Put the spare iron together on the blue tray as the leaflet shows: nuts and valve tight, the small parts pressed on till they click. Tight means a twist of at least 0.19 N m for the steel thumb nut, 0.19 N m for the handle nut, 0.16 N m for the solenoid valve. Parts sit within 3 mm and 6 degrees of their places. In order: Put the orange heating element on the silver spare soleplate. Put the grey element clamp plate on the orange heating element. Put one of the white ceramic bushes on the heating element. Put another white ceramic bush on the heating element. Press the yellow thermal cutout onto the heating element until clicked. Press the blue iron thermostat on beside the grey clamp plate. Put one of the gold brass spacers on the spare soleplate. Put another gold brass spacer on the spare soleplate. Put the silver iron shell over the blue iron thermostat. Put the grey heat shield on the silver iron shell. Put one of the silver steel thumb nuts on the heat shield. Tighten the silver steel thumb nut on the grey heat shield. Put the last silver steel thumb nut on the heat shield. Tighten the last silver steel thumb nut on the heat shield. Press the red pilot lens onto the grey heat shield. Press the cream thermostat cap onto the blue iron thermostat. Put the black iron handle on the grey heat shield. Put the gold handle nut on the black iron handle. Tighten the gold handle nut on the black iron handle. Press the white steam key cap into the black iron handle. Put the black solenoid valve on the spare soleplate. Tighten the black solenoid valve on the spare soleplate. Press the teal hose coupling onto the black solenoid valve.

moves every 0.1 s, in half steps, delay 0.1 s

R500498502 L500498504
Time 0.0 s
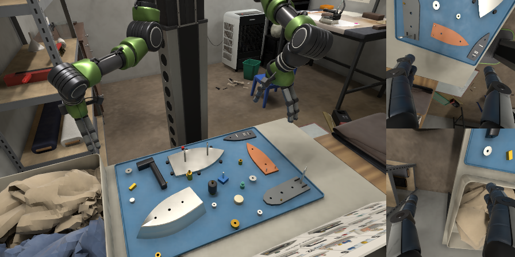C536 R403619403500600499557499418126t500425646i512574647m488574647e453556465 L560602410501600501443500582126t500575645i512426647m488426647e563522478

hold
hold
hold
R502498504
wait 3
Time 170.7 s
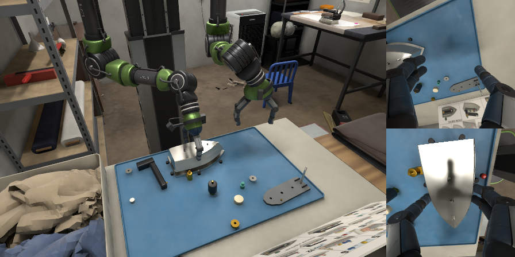C536 R493638402501600501466499594075t500455645i512548647m488546647e411576458 L547616411500600499600500491093t500556645i512445646m488446646e521576498

R500500504
R498498504
R498500502
R500500500
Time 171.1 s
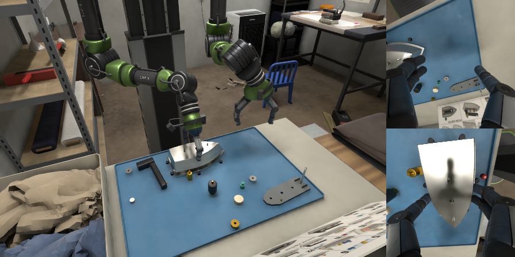C536 R493638402501600501466499594075t500455645i512548647m488546647e410576458 L547616411500600499600500491093t500556645i512445646m488446646e521576498

hold
hold
hold
R500504502
R500510502
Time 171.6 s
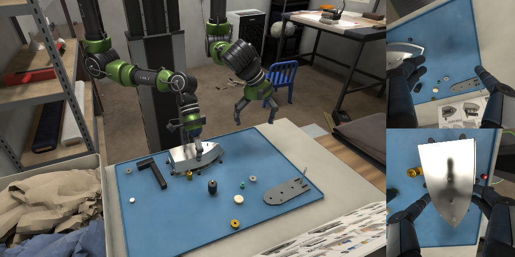C536 R493639402501600501466499594075t500455645i512548647m488546647e411576458 L547616411500600499600500491093t500556645i512445646m488446646e521576498

R498514502
R498510502
R498506502
hold
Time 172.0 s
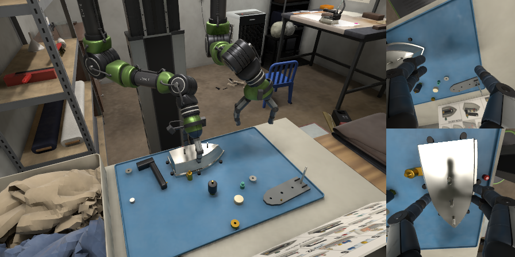C536 R493641402501600501466499594075t500455645i512548646m488546646e411576458 L547616411500600499600500491093t500556645i512445646m488446646e521576498

hold
Lm500499500
Lt500503501i500497501m500497501
Lt500509501i500491501m500490501
Lt500515501i500485501m500485501
Lt500515500i500485500m500485500
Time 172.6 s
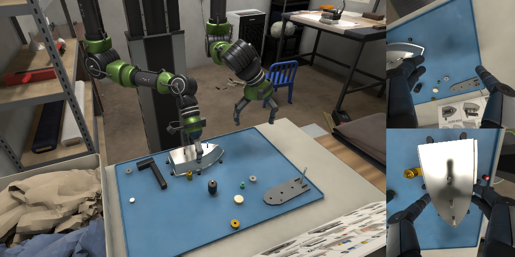C536 R493641402501600502466499594075t500455645i512548646m488546646e411576458 L547616411500600499600500491111t500565646i512436647m488436648e521576498

Lt500510499i500490499m500490499
hold
hold
Lt500501500
R500498502500500500500
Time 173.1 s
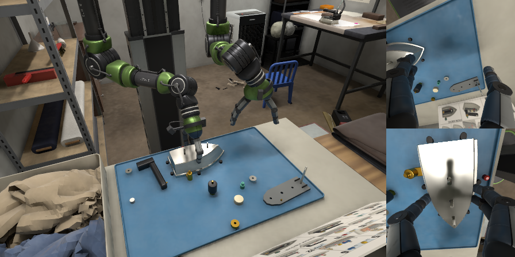C536 R493641402501600502466499594075t500455645i512548646m488546646e411576458 L547616411500600499600500491126t500575645i512426646m488427647e521576498

hold
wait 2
Rt500523497i500481498m500482498 Lt500497500i500503500m500502500
Rt500509500i500492500m500492500 Lt500489500i500511500m500511500
Rt500499500i500501500m500501500 Lt500488500i500512500m500512500
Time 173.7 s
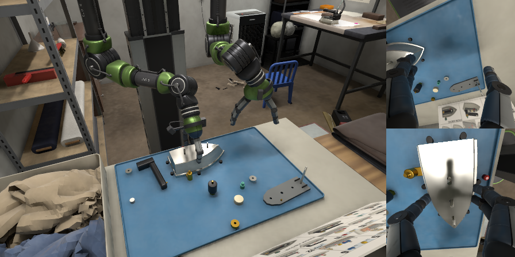C536 R493641402501600502466498594075t500454645i512548646m488546646e411576458 L547616411500600499600500491124t500571646i512431647m488430647e521576498

Rt500498500i500502500m500502500 Lt500489500i500511500m500511500
Rt500497500i500503500m500503500 Lt500489500i500511500m500511500
Rt500497500i500503500m500504500 Lt500489500i500512500m500511500
Rt500493500i500506500m500506500 Lt500489500i500512500m500511500
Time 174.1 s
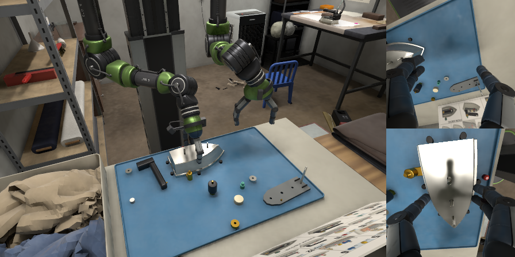C536 R493640402501600502466498594083t500450645i512552647m488550646e411576458 L547616411500600499600500491090t500555646i512447647m488447647e521576498

R498500502t500494500i500503500m500504500 Lt500489500i500512499m500511500
Rt500496500i500501500 Lt500489496i500512493m500511495
Ri500499500 Lt500489492i500512489m500511491
Lt500489487i500505493m500509489
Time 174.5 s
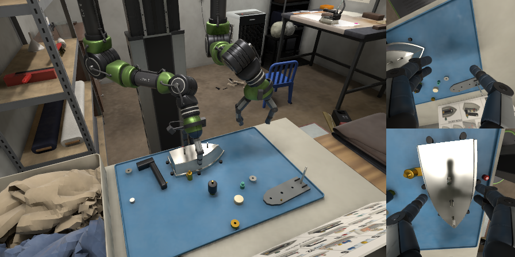C536 R493641402501600502466498594091t500446645i512554647m488553647e411576458 L547616411500600499600500491061t500541641i512463639m488462641e521576498

Lt500495493i500504493m500504493
Lt500496493i500502495m500503494
Lt500497500i500503498m500502500
L500498500t500499498i500501498m500501498
R490484495498502500500 L503504488500508500500
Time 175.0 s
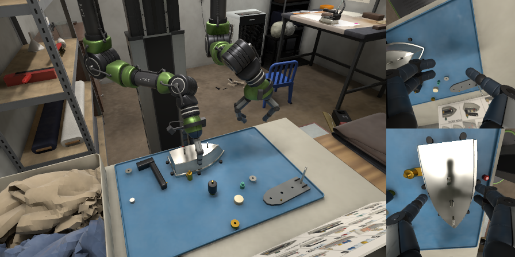C536 R493641402501600502466498594091t500446645i512554647m488553647e411576458 L547616411500600499600500491052t500535634i512466634m488466635e521576498

R477464488498506500500 L511512473500516500500t500500498
R450446471498516500500 L518524455500528500500m500500499
R426440457500528500500 L525532442500538500500
R405440445500536500500 L530540435500544500500
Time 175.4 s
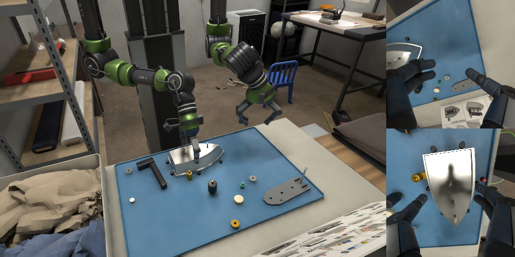C536 R486633398501600501474499596091t500446645i512554647m488553647e408576460 L550620404499600500597500477051t500535632i512467633m488466633e522577493

R395444440500540500500 L531546431498546500500
R393444440498540502500 L531548431498548500500
R393446444498540502500 L529548428498548500500
R401450447498540502500 L529546428498548500500
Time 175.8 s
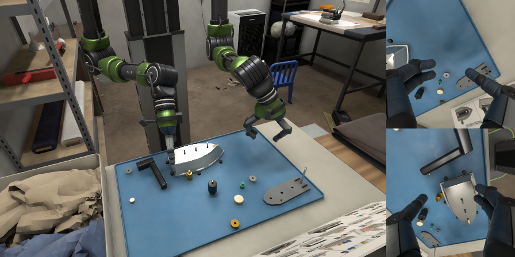C536 R468623387502600501497499600091t500446645i512554647m488553647e407575466 L555628391499600500587501450051t500535632i512467633m488466633e523576485

R408456449498538502500 L531548429498546500500
R426464457498530502500 L531548427496548500500
R445472467500522504500 L531548427496548500500
R466484481500512502500 L529546426496548500500
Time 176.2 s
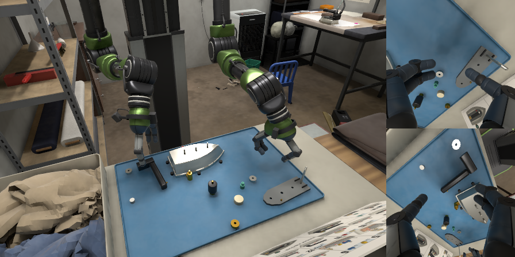C536 R454617379502600500517500599091t500446645i512554647m488553647e409575468 L560637378499600500569501427051t500535632i512467633m488466633e526575475

R485492493500506502500 L529546428498546498500
L526542434498542498500
L523536444498536500500
L516528461498524500500
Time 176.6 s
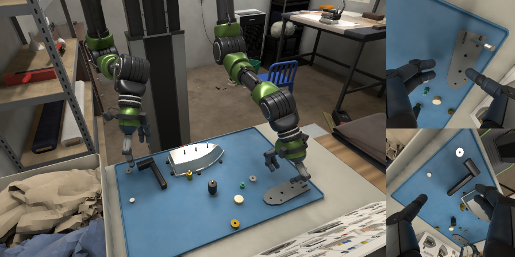C536 R452616378501600500519500598091t500446645i512554647m488553647e410575467 L565645366499600500548501412051t500535632i512467633m488466633e531571463

L508520477
L503512490498504500500
hold
hold
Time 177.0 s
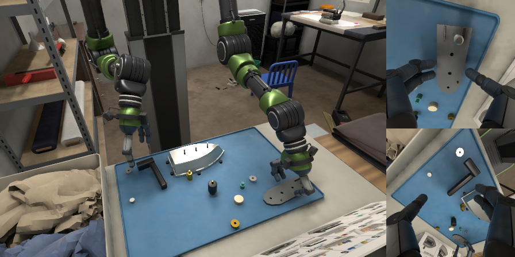C536 R452616378501600500519500598091t500446645i512554647m488553647e410575467 L566647363499600500543500410051t500535632i512467633m488466633e533570459

hold
hold
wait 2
L498506502
L498514504
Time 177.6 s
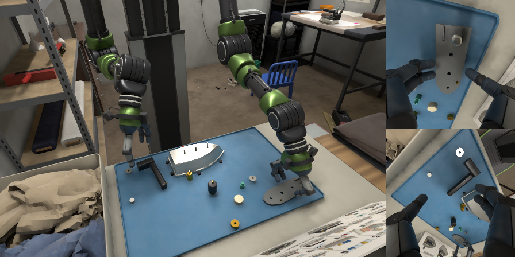C536 R452616378501600500519500598091t500446645i512554647m488553647e410575467 L566648363499600500543500410051t500535632i512467633m488466633e533570459

L498518504
L498516504
L498512502
L500510502
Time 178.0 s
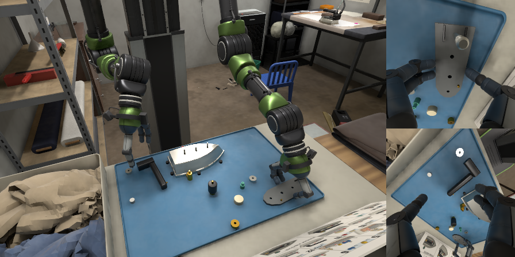C536 R452616378501600500519500598091t500446645i512554647m488553647e410575467 L566651363499600500543500410051t500535632i512467633m488466633e533570459

hold
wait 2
Lt500496498i500504498m500504498
Lt500495498i500505498m500505498
L500500502t500501500m500505498
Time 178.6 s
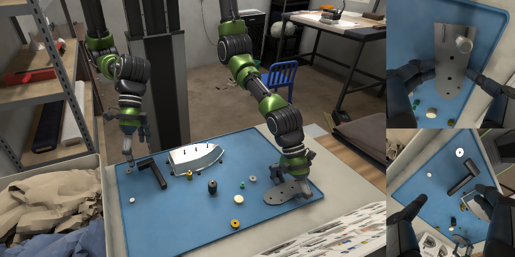C536 R452616378501600500519500598091t500446645i512554647m488553647e410575467 L566652363499600500543500410048t500533631i512468632m488467632e533569458

Lt500498500i500502500m500502500
Lt500498500i500502500
Lt500496498i500503499m500502499
Lt500496498m500503499
Lt500494497i500505497m500505497
Li500506497m500506497
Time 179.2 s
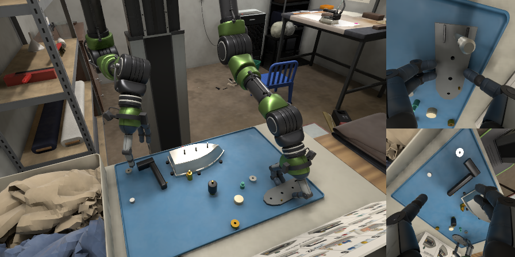C536 R452616378501600500519500598091t500446645i512554647m488553647e410575467 L566652363499600499543500410045t500531629i512469631m488469631e533569458

Lt500493497
Li500507498m500507498
Lt500492497
hold
Lt500491496i500508497m500508497
hold
Lt500490496i500509497m500509497
hold
Lt500489496i500510497m500510497
Lt500488495
hold
Lt500487494i500511496m500511496
hold
Lt500486494i500512496m500512496
hold
L500498502t500485493i500513495m500513495
L500490502
L500482504
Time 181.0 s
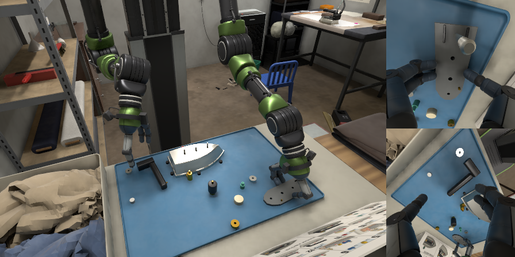C536 R452616378501600500519500598091t500446645i512554647m488553647e410575467 L566652363499600500543500410045t500531629i512469631m488469631e533569459

L495472510500498500500
L492468517500494500500
R498498502 L490470521500486500500
L488474525500476500500
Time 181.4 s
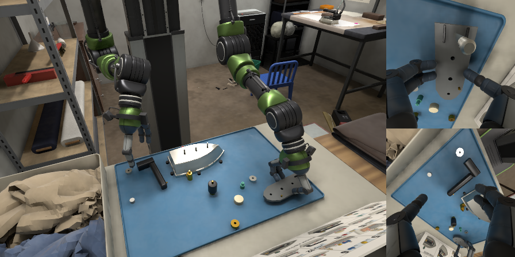C536 R452616378501600500519500598091t500446645i512554647m488553647e410575467 L565646366499600499548500412045t500531629i512469631m488469631e531571462

L485482529500468500500
L483486533500460500500
L481492536500458500500
L478494540500456500500
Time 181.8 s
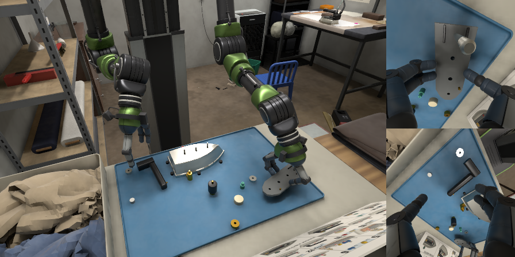C536 R452616378501600500519500598091t500446645i512554647m488553647e410575467 L562644371499600499567500426045t500531629i512469631m488469631e529573467

L478498540500454500500
L480498538500454500500
L478500538500454500500
L478500538500454500500
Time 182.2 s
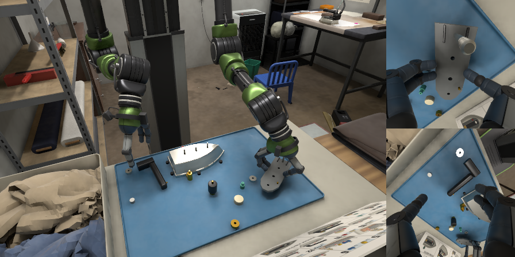C536 R452616378501600500519500598091t500446645i512554647m488553647e410575467 L559644377499600498583500444045t500531629i512469631m488469631e526574472

L478502540502454500500
L480502540502454500500
L480502538502456500500
L482504539500456500500
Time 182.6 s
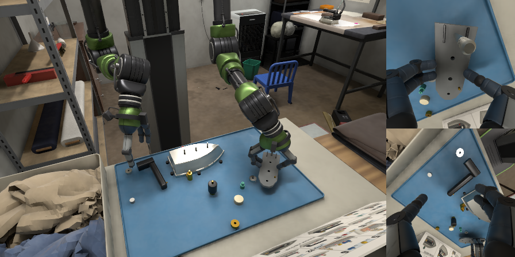C536 R452616378501600500519500598091t500446645i512554647m488553647e410575467 L556645384500600499595500469045t500531629i512469631m488469631e525575475

L482504539500454500500
L480504540500454500500
L478502540502454500500
L480502540502456500500
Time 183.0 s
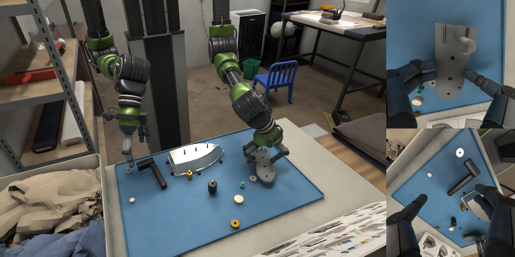C536 R452616378501600500519500598091t500446645i512554647m488553647e410575467 L552646391500600498600500497045t500531629i512469631m488469631e524575477

L480502538502456500500
L480502538502454500500
L478500538500454500500
L478500540500454500500
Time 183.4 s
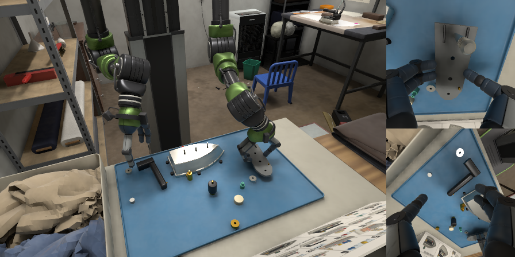C536 R452616378501600500519500598091t500446645i512554647m488553647e410575467 L549646399501600499596500528045t500531629i512469631m488469631e523576479

L478500538500456500500
L480502538502456500500
L483504537502456502500
L483504537502458502500
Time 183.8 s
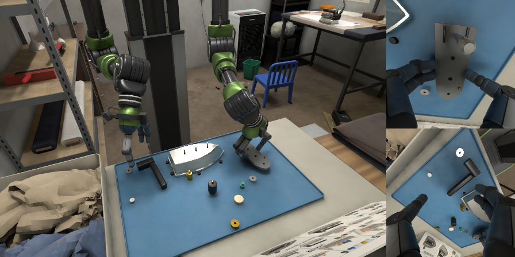C536 R452616378501600500519500598091t500446645i512554647m488553647e410575467 L545647405501600499585500553045t500531629i512469631m488469631e523576481

L485504533500462500500
L485504529500468500500
L488504525500474500500
L488506523500480502500
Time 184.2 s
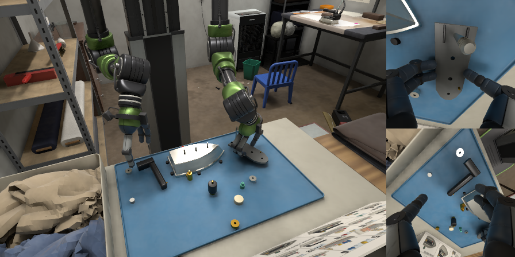C536 R452616378501600500519500598091t500446645i512554647m488553647e410575467 L543648410501600499574500567045t500531629i512469631m488469631e523576483

L490508519500486500500
L493510515
hold
hold
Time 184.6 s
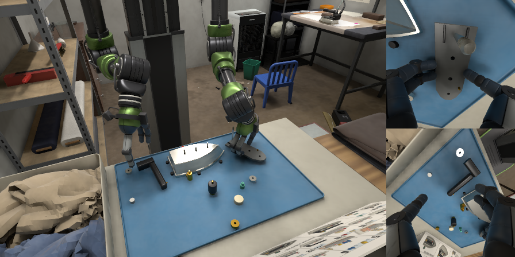C536 R452616378501600500519500598091t500446645i512554647m488553647e410575467 L542649413501600499570500571045t500531629i512469631m488469631e522576484

L500500502
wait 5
L496506500502500500500
L494512499
L494516497
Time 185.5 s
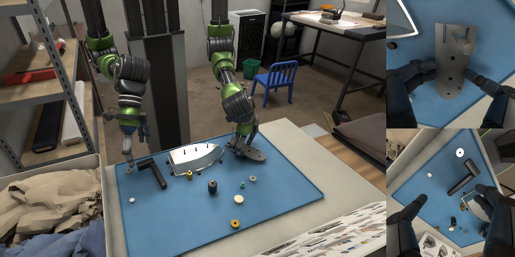C536 R452616378501600500519500598091t500446645i512554647m488553647e410575467 L541651412501600500570499571045t500531629i512469631m488469631e522576483

L496512500
hold
L500502502
hold
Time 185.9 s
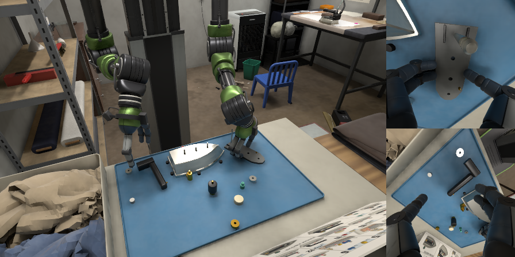C536 R452616378501600500519500598091t500446645i512554647m488553647e410575467 L541652412501600500570499571045t500531629i512469631m488469631e522576483

hold
Rt500499500i500501500m500501500
Rt500494502i500506501m500506501
Rt500488502i500513501m500511501
Rt500483500i500516500m500513501
Rt500488500i500511500m500514500
